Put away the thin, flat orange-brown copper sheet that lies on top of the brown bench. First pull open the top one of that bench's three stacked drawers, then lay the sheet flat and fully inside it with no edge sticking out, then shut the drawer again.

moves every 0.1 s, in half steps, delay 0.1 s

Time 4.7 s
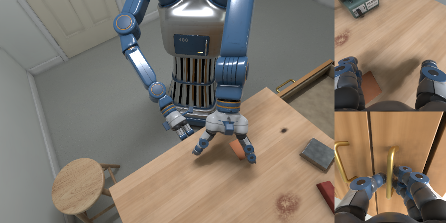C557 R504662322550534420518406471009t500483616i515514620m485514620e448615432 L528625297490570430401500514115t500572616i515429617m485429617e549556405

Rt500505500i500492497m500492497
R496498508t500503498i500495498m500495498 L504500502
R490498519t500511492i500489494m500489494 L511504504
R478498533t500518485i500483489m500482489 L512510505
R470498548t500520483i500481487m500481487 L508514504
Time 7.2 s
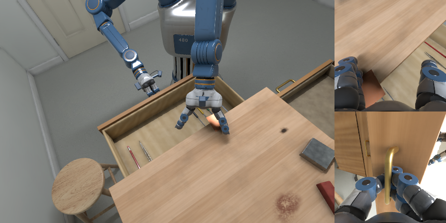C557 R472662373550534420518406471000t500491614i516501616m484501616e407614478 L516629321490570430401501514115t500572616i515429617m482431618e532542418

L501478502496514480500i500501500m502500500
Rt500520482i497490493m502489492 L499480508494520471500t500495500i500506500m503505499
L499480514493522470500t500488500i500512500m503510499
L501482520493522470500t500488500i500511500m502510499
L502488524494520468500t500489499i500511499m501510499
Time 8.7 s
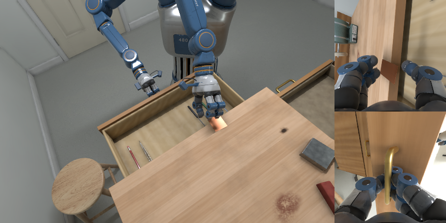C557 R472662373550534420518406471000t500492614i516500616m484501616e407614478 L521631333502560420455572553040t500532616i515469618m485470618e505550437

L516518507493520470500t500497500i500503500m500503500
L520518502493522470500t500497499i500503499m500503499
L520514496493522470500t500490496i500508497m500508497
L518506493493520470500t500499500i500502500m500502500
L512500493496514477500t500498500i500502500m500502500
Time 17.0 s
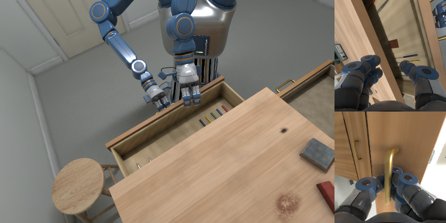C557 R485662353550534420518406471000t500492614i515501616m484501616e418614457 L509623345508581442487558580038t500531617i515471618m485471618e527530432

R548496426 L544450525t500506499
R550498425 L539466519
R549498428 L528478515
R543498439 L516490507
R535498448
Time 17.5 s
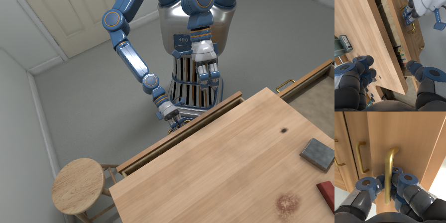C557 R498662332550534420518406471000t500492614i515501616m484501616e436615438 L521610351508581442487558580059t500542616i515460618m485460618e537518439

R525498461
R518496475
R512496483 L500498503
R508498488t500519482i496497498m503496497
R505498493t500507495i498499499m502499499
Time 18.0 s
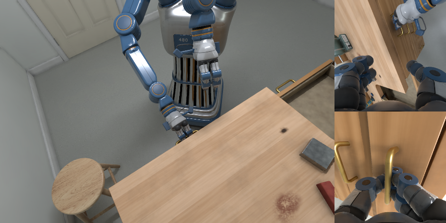C557 R504662322550534420518406471000t500492614i515501616m484501616e448615431 L521610351509581443487558580060t500542616i515460618m485460618e537518439

Rt500499500i500501500m500501500
Rt500499500i500501501
Rt500499499i500502501m500503501
Rt500499499i499503502m500504502
Rt500495500i499508504m500508504
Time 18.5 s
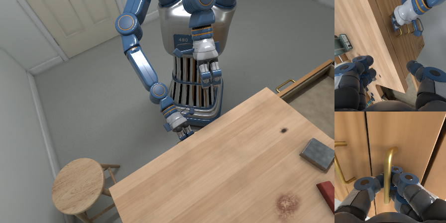C557 R505662321550534420518406471000t500489614i516500615m484500615e450614431 L521610351509581443487558580060t500542616i515460618m485460618e537518439

Rt500486501i499519502m500519502
Rt500478500i499532498m501533497
Rt500480501i499537495m501538496
Rt500490501i499534495m501535496
R503498500t500498501i499527496m500527496
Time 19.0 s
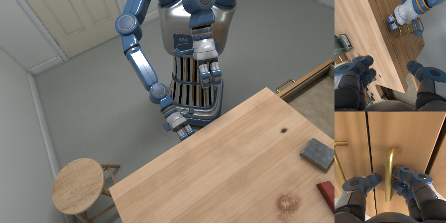C557 R504662321550534420518406471026t500471615i515520614m485520614e450615431 L521610351509581443487558580060t500542616i515460618m485460618e537518439

Rt500502501i499517498m500519498
Ri500509500m500512500
Ri500505501m500506502
Ri500501503m500503504
Ri501499504m500500505
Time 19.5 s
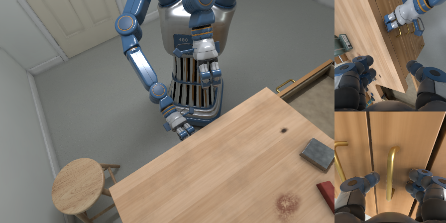C557 R504662321550534420518406471049t500470616i514542610m485541611e449616431 L521610351509581442487558580060t500542616i515460618m485460618e537518439

Ri501497505m499498506
Ri501495504
Ri500492505m499496505
Ri500492505m499496504
Ri500493504m498495504
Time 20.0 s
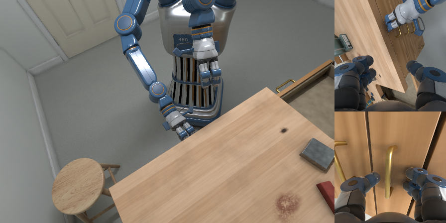C557 R504661322550533420517405472043t500470616i515536615m486535616e448616432 L521610351509581442487558580060t500542616i515460618m485460618e537518439

Ri500495503m498496503
Ri500497502m498497502
hold
hold
Ri500502501m499502501
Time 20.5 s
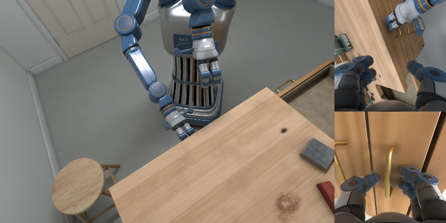C557 R504661322550533420517406472034t500470616i515526618m484527618e448616432 L521610351509581442487558580060t500542616i515460618m485460618e537518439

Ri500503501
Ri500504501m500504501
Ri500505501
Rm500505501
Ri500506501 L502502496
Rm500505501 L503502495
Ri500506501 L502502496
Ri500506501m500505501
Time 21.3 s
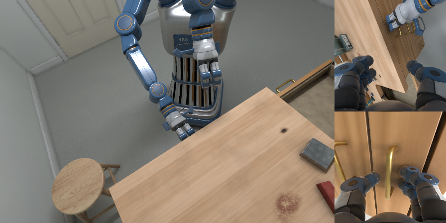C557 R504662322550533420518406472034t500470616i515526617m484527617e449616432 L521610351509581442487558580060t500542616i515460618m485460618e537518439

Ri500507501
hold
R503498503m500505502
R494490518
R477482538i500505501
R460474559i500499500m500499500
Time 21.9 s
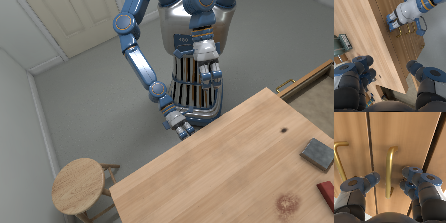C557 R504661323550534420518406471039t500470616i515532618m484531618e446614432 L521610350509581443487558580060t500542616i515460618m485460618e537518439

R455468568t500494500i500502500m500503499
R455468568t500489500i500507499m500508499e422474549
R463474562t500489500i500508499
R471478550
R481486531
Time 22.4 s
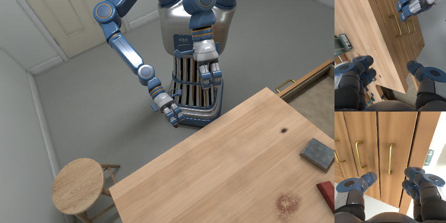C557 R493654340549534420518406471052t500462616i515537618m484537618e426607444 L521610350509581443487558580060t500542616i515460618m485460618e537518439

hold
hold
R500498500
hold
hold
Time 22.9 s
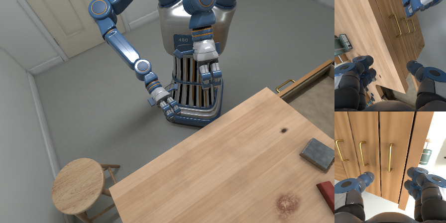C557 R490652344550534420518406471059t500458616i515540617m484540618e422605447 L521610350509581443487558580060t500542616i515460618m485460618e538518439

hold
hold
hold
hold
hold
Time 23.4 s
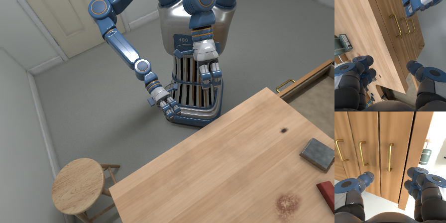C557 R490652344550534420518406471059t500458616i515540617m484540618e422605447 L521610350509581443487558580060t500542616i515460618m485460618e538518439

hold
hold
hold
hold
hold
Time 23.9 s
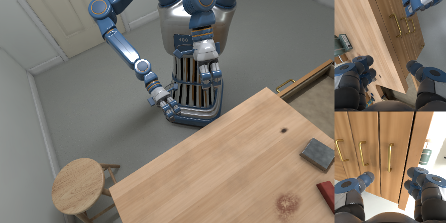C557 R490652344550534420518406471059t500458616i515540617m484540618e422605447 L521610350509581443487558580060t500542616i515460618m485460618e538518439

done
